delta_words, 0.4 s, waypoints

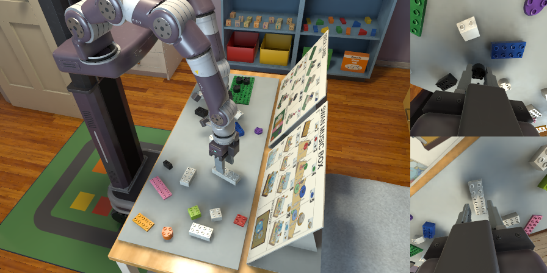R 15 805 683, 0 100 0, -62 0 -79, 39. L 7 828 935, 0 100 1, 14 1 -99, 30. Base. Camera 873, -4 70 71, 100 6 0

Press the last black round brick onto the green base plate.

R right 0 L right 63 up 44 away 123 cw 13 close 29 B500500500
